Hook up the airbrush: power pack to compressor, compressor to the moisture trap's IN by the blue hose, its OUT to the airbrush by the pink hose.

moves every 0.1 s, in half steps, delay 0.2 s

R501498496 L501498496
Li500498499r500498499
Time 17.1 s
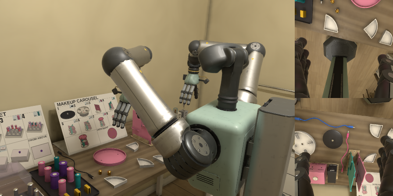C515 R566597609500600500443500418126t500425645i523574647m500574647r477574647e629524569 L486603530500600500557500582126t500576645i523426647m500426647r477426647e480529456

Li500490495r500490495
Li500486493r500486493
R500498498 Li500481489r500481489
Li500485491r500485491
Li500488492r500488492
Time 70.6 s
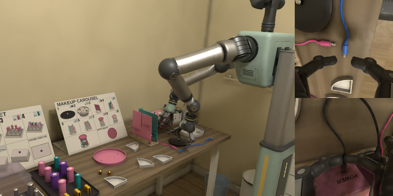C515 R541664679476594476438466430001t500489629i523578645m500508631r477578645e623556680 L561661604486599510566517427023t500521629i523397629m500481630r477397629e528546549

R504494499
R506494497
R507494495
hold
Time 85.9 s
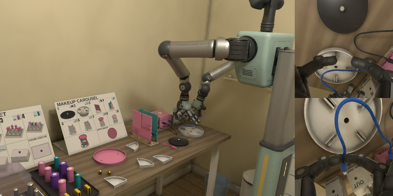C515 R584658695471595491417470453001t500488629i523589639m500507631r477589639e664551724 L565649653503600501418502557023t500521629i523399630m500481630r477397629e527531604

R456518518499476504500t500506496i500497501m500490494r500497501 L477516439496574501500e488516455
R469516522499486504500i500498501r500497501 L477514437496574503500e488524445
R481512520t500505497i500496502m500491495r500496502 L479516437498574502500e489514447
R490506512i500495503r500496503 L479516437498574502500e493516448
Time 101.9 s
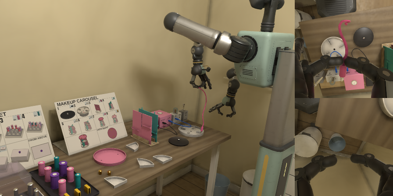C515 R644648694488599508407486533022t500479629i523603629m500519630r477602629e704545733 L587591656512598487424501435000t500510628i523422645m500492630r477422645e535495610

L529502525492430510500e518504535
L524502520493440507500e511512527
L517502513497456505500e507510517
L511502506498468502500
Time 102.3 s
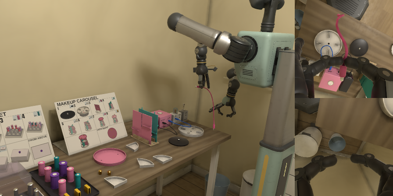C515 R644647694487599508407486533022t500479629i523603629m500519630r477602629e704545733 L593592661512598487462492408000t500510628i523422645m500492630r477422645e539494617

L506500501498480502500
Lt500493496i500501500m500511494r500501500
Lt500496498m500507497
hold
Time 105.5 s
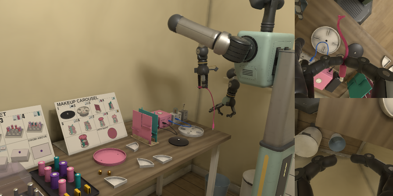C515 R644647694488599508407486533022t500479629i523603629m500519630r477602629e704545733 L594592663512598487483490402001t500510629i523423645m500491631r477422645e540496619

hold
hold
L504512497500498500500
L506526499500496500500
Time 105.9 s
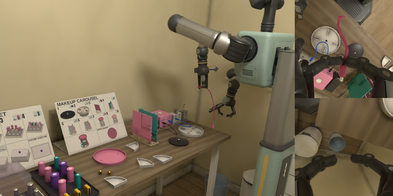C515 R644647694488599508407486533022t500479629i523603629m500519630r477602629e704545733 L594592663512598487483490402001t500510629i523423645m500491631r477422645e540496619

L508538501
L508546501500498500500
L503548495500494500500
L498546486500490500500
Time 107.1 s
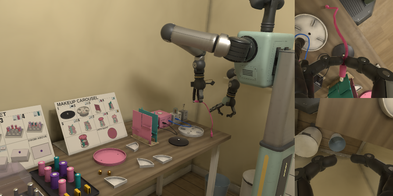C515 R644647694488599508407486533022t500479629i523603629m500519630r477602629e704545733 L587612645511599490503490401001t500510629i523423645m500491631r477422645e531508610

R474508466498504502500e455512498 L471538428505484507500
R464508456499504504500 L470538430505484507500
R457514442499506504500 L468546431505484507500
R453516437498506502500 L468552434505486507500
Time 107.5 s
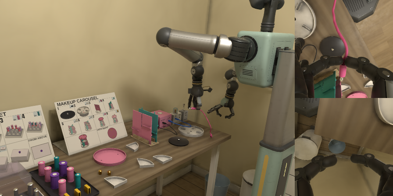C515 R638649687486599507408485535022t500479629i523603629m500519630r477602629e695548732 L579621628506600495517494402001t500510629i523423645m500491631r477422645e523515592

R450516436498504502500 L469560438504488510500e490562419
R452518435499504504500e424532473 L470564442504488510500e497574411
R450518436497504505500e425536468 L472572444505488507500t500495497i500499500m500509495
R455514439496504503500e433534467 L476572455505490507500t500494496m500510494e507558422
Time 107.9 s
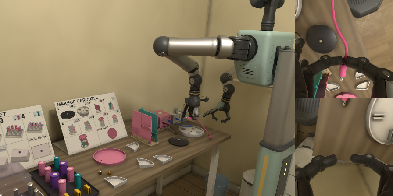C515 R628652675485599506409483539022t500479629i523603629m500519630r477602629e682554728 L572632617502600498526498404001t500510629i523423645m500491631r477422645e521524579

R453510441499506504500e439526462 L479574463507490507500e512554427
R459512448499506504500e447526463 L484576466507492505500t500493496m500512493
R466510457499504504500 L487572470505494505500t500492495m500513492
R473508464499504504500 L490566477505494505500t500491494m500515490
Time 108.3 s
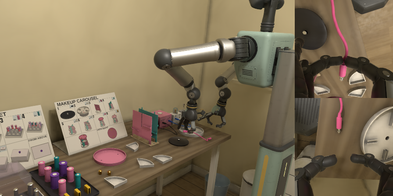C515 R618656662483598505411482543022t500479629i523603629m500519630r477602629e667561721 L567649607497600503534503406001t500510629i523422645m500492631r477422645e523537561

R481506475 L494548487t500490494m500516490
R487504484498502502500 L496530490
R494502491 L501514496t500491495i500501500m500514491
Lt500494497m500509495r500501500
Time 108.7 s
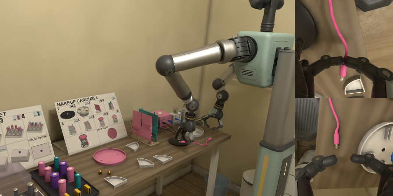C515 R612658655481598505413480545022t500479629i523603629m500519630r477602629e660565715 L564662603494600505537506407000t500510629i523422645m500492631r477422645e525543555

L502498500t500495497m500508495
hold
L502498500m500508495r500499500
hold
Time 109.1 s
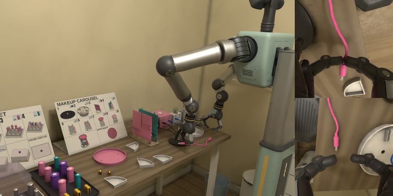C515 R611658654480598505413480545022t500479629i523603629m500519630r477602629e659566714 L564663602494600505537507407001t500510629i523423645m500492631r477423645e526544554

L504498501
R504498501 L507498503
L505498503
hold
hold
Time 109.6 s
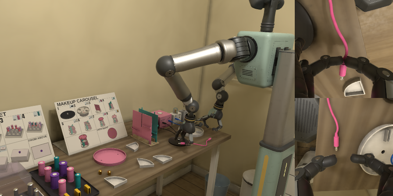C515 R611658654480598505413480545022t500479629i523603629m500519630r477602629e659566714 L564663603494600505537507407001t500510629i523423645m500492631r477422645e526544555

hold
R498514490502502500500
R497528482504506499500
R494538477506508497500
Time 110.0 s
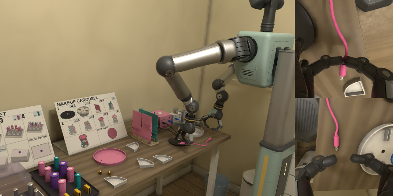C515 R611658654480598505413480545022t500479629i523603629m500519630r477602629e659566714 L564663603495600505537507407001t500510629i523423645m500492631r477422645e526544555

R492542477506510497500e470524458
R492544479508510497500e474526458
R495542485506508497500e493534461
R501536492504506499500e507534470
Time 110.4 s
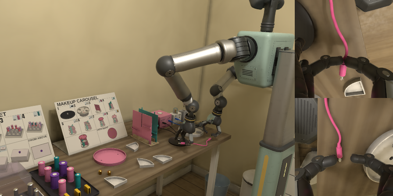C515 R609667650483598510416480550022t500479629i523603629m500519630r477602629e654571707 L564663603494600505537507407001t500510629i523423645m500492631r477422645e526544555

R502530500504506499500e511528480
R502520502e512520488
R502510500e513514494
R502504500e508508499
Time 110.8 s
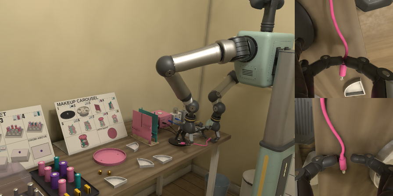C515 R609675648486598514418480554022t500479629i523603629m500519630r477602629e654578700 L565663603494600505537507407001t500510629i523423645m500492631r477422645e526544555

hold
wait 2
Rt500503501m500497501
R502500502t500504500m500495500e512508500
Rt500504500m500495500
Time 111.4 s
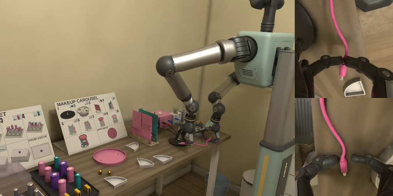C515 R609676648485598514418480554021t500480628i523603629m500519630r477602629e656580699 L564663603495600505537507407001t500510629i523423645m500492631r477422645e526544555

R505500503t500504500m500495500
Rm500495500
Rt500503500m500495500
Rt500504500m500495500
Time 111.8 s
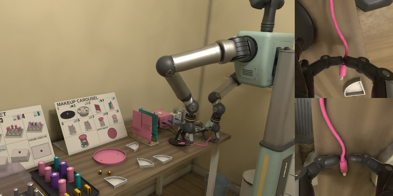C515 R609676649485598514418480554012t500483629i523603629m500513631r477602629e658581699 L564663603494600505537507407001t500510629i523423645m500492631r477422645e526544555

R502498500t500499500m500499500
R502496498t500502498i500497503m500494496r500498502
R502492498t500505496i500494505m500489492r500495504e510510496
R504486497t500505498i500494505m500493496r500494505
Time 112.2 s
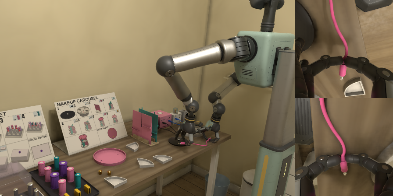C515 R609676649485598514418480554007t500486629i523603629m500510631r477602629e658581699 L564663603495600505537507407001t500510629i523423645m500492631r477422645e526544555

R504482499i500494505r500494505
R502474500500492500500i500494505m500496499r500494505
R502470500500486500500t500505498i500494505m500495499r500493505
R502468502500482500500i500494504m500494498r500493504
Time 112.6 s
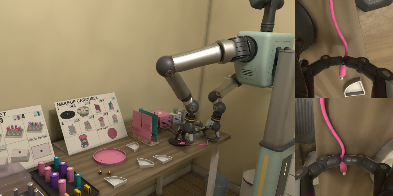C515 R609674649485598514418480554002t500487629i523597634m500506628r477597634e659582699 L564663603494600505537507407001t500510629i523423645m500492631r477422645e526544555

R502470502500482500500i500496503r500493504e483472517
R504480501t500505497i500497502m500493496r500493504e482476513
R502492500i500497502r500493504
R502498498500498500500i500499501r500493504
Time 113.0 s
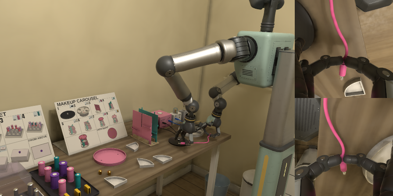C515 R609667649484598512412480543002t500487629i523590639m500506630r477588639e657578702 L564663603494600505537507407001t500510629i523423645m500492631r477422645e526544555

Ri500499500r500493503
hold
R504496501 L505496503
R506486513 L505484517500508500500
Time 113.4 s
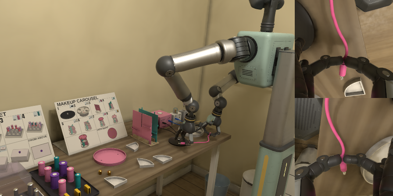C515 R609666649483598512411480541002t500487629i523587642m500506630r477579644e656577703 L564663603495600505537507407001t500510629i523423645m500492631r477422645e526544555

R511474527500498500500 L506472535500516498500
R515464542500496500500 L512462559497524496500
R519462553500494502500e519456550 L518460578497532496500
R525470565500494500500e524442559 L522468590495534497500
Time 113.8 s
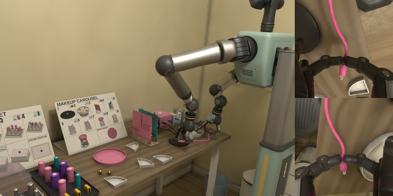C515 R610664651483598512411480541002t500487629i523583644m500506630r477577645e658576705 L565660606495600505532507405001t500510629i523423645m500492631r477422645e525544558

R531478574500494500500e545446561 L524478601495534497500
R533486575500492500500 L526490605495532497500
R535490575500492500500e581476547 L530496604496532499500
R533490573500494500500e584478538 L530498602498534498500
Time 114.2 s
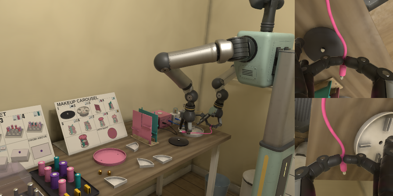C515 R615657665482598511409480537002t500487629i523583644m500506630r477577645e665565717 L569654626500600504507504400001t500510629i523423645m500492631r477422645e524543579

R531490574500494500500e581472535 L526500603498534498500
R530488578500492502500e581462533 L526502605498534498500
R532486580500492502500 L528502605496534499500
R534486579500494500500 L529500607496532499500
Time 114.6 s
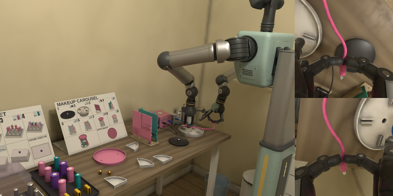C515 R622655682482598510407480532002t500487629i523583644m500506630r477577645e682560726 L575653649502600501482501402000t500510629i523423645m500492631r477422645e529544602

R532486582500494500500 L529498607496532499500
R534486581500492500500 L530498602496534499500
R537486583500492500500t500506497i500506496m500492496 L532500604498534498500e581494590
R533488584500494500500t500505497m500493496 L526506601498532500500i500499500m500509495e592496585
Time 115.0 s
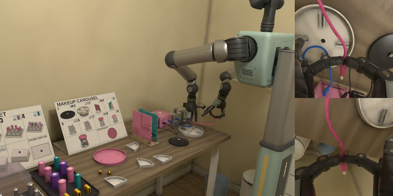C515 R629652702481598509406479526002t500487629i523583644m500506630r477577645e704550731 L582654675503600495455497411000t500510629i523423645m500492631r477422645e546544629

R524492581500494500500 L513512599498530500500
R503502566500494500500 L496522584498522500500
R486514549500494500500 L479530567498514500500t500494496m500510494
R477518532e476504504 L472532548500508500500t500493496m500512493
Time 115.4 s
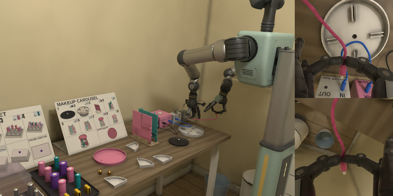C515 R635650718480598508405479521001t500487629i523583643m500506630r477577645e713545732 L586656695502600492437495422000t500510629i523422645m500492631r477422645e561544642

R479518520502496500500e474502504 L471528531t500492495m500513492
R484510511e482506501 L479518518i500501500m500512493
R490506504e488506500 L487508508t500495497m500508495r500501500
L496502501502500502500
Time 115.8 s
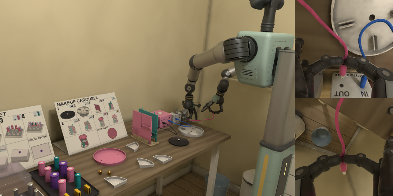C515 R632654727480598507404479518001t500487629i523584643m500506630r477577645e710545732 L582663707502600490432494427000t500510629i523422645m500492631r477422645e580551650

L499498496502500502500
Lr500499500
hold
hold
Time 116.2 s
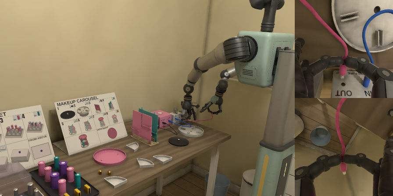C515 R631655728480598507404479517001t500487629i523584643m500506630r477577645e708546732 L580664709502600491432495427000t500510629i523423645m500492631r477423645e585553650

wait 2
R499498494
hold
L499498494
hold
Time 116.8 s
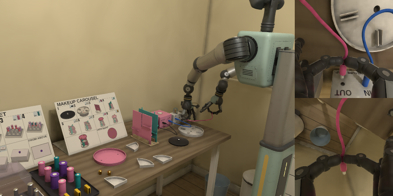C515 R630655728480598507404479517001t500487629i523584643m500506630r477577645e708546732 L580664709501600492432495427000t500510629i523423645m500492631r477422645e585553650

hold
L501498492
L498500488507502505500
L496498490518504509500e413496468
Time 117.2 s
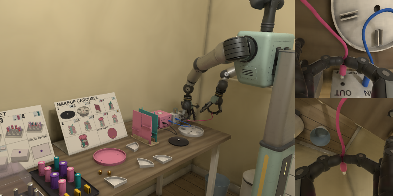C515 R630655727480598507404479517001t500487629i523584643m500506630r477577645e708546732 L580664709501600492432495427000t500510629i523423645m500492631r477422645e585553650

L491492497517502507500
L490492504
L495496507
L497498507
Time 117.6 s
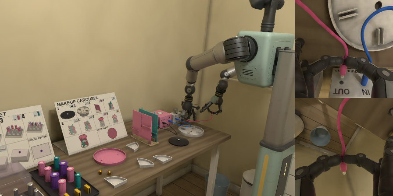C515 R630655727480598507404479517001t500487629i523584643m500506630r477577645e708546732 L578664708497600501431498428000t500510629i523423645m500492631r477422645e572552646

L495498505
L492498503
R497496496 L490496502
L490496502
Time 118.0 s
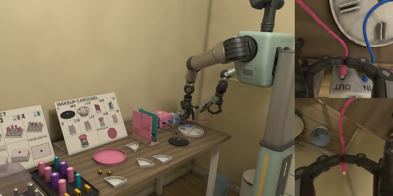C515 R631655728480598507404479517001t500487629i523584643m500506630r477577645e708546732 L578664710497600501431498428000t500510629i523423645m500492631r477422645e574553646

L492496503
L493496505t500494496i500499500m500510494
L489496506502502502500t500493496m500511493
L489496504502506502500t500492495m500513492
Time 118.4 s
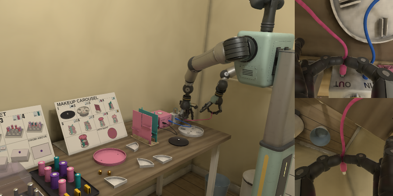C515 R630655727480598507404479517001t500487629i523584643m500506630r477577645e708546732 L576664712497600501431498428000t500510629i523423645m500492631r477422645e577553648

L487496506500508500500t500491495m500514491
L485496509500508500500t500490494m500516490
L484496511502506502500t500490493m500516489
L484496511
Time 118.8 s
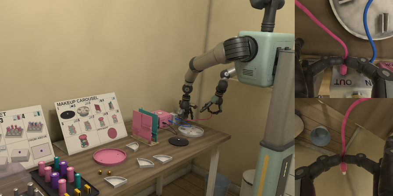C515 R630655727480598507404479517001t500487629i523584643m500506630r477577645e708546732 L575664712497600500428498430000t500510629i523422645m500492631r477422645e579553648

L483494509500502500500t500489493m500516489
hold
L498500498
hold
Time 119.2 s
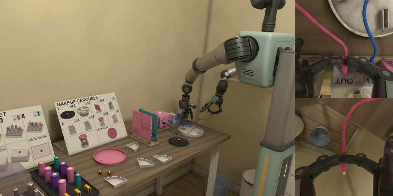C515 R631655727480598508404479517001t500487629i523584643m500506630r477577645e708546732 L575664713497600501426498433001t500511629i523422645m500492631r477422645e584555649

L498500498500500498500
hold
hold
hold
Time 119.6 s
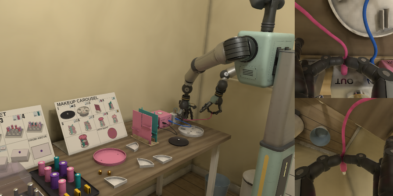C515 R630655727480598507404479517001t500487629i523584643m500506630r477577645e708546732 L575664713497600501426498432001t500511629i523422645m500492631r477422645e581554648

hold
hold
hold
hold
hold
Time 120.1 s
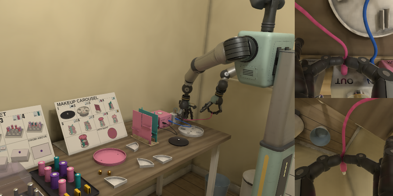C515 R630655727480598507404479517001t500487629i523584643m500506630r477577645e708546732 L575664713497600501427498432000t500511629i523422645m500492631r477422645e580554648

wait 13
L501500496
L503500493
L505500493
L508498490
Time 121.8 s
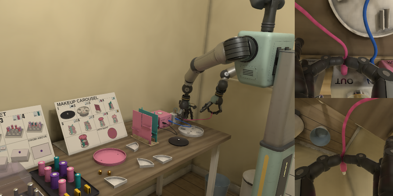C515 R630655727480598507404479517001t500487629i523584643m500506630r477577645e708546732 L575664713497600501427498432000t500510629i523422645m500492631r477422645e580554648

hold
hold
hold
hold
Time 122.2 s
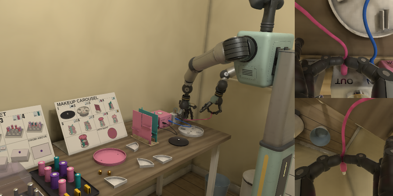C515 R630655728480598507404479517001t500487629i523584643m500506630r477577645e708546732 L575664713497600501427498432000t500510629i523422645m500492631r477422645e578553648

hold
hold
hold
hold
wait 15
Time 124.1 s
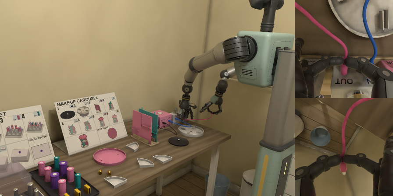C515 R630655727480598507404479517001t500487629i523584643m500506630r477577645e708546732 L575664713497600501427498432000t500510629i523422645m500492631r477422645e578553648

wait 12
L508500490t500490494i500499499m500515490r500499499
Lt500497496i500491495m500507494r500495498
L510500490t500506500i500483490m500495498r500484491
L510496488t500510500i500482489m500489500r500482489
L510478486t500510501i500487491m500487501
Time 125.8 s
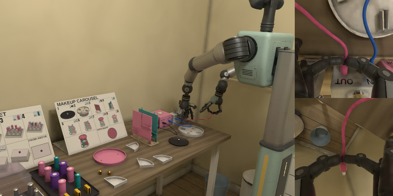C515 R630655727480598507404479517001t500487629i523584643m500506630r477577645e708546732 L575664713497600501427498432001t500511629i523417643m500492630r477418644e578553648

L509458482i500490492m500492501r500490492
L512448463t500503500r500493494
R497498496500498502500 L516444442e422462469
R488498492501490508500 L517452422500496500500e422468461
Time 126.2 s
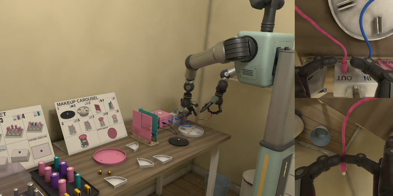C515 R630655727480598507404479517001t500487629i523584643m500506630r477577645e708546732 L578659710497600501426498432022t500520629i523400631m500481630r477401632e572550646

R479500485503480516500 L518464407500492500500
R472500480502470524500 L519472397500488498500
R466500478499462531500t500506497m500492495 L517476398500484498500
R457498477498458535500t500507496m500490494 L510480395500484498500
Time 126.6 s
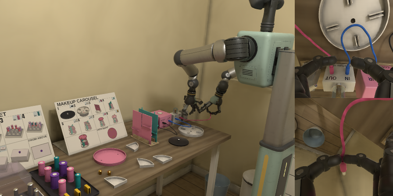C515 R627656726472596506404471507001t500487629i523584643m500506630r477577645e710546732 L581649693496600502429499429023t500521629i523397629m500481630r477398629e553544636

R449500476496458535500t500508496m500489493 L502480392500484498500
R447502475494458536500t500509495m500487492 L492482396500484498500e450492436
R445502473490458534500t500510494m500486491 L483484403498484500500
R445504477487458533500t500511493m500485490e459522499 L482486418500484500500
